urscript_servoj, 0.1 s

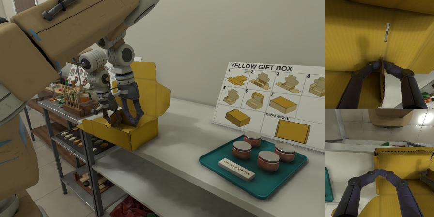R joints 121 5 -116 94 -65 19 89, 428 -102 903, 14 0 -99, -1 100 0, 0, tips 0 -6 145, 0 4 145. L joints 101 -1 -110 76 -74 -4 90, 483 100 817, 27 9 -96, -23 97 3, 0, tips 0 10 144, 0 -2 144. Torso joints 420. Base. Camera 4 -608 1178, 71 62 -33, 65 -76 -3
servoj([2.1203, 0.0832, -2.0204, 1.6478, -1.1278, 0.3235, 1.5468]) # right
rq_move(255) # right
set_thumb([0.000, -0.006, 0.145]) # right
set_index([0.000, 0.004, 0.145]) # right
servoj([1.7611, -0.0191, -1.9204, 1.3202, -1.2915, -0.0649, 1.5697]) # left
rq_move(255) # left
set_thumb([0.000, 0.010, 0.144]) # left
set_index([0.000, -0.002, 0.144]) # left
set_torso([0.420])
set_base([0.000, 0.000, 0.0000])

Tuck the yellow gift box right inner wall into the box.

servoj([2.1002, 0.0940, -2.0024, 1.7168, -1.1305, 0.2845, 1.6027]) # right
set_thumb([0.000, 0.015, 0.133]) # right
set_index([0.000, -0.026, 0.125]) # right
servoj([1.7577, -0.0185, -1.9218, 1.3195, -1.2884, -0.0660, 1.5692]) # left
set_thumb([0.000, -0.016, 0.129]) # left
set_index([0.000, 0.033, 0.117]) # left
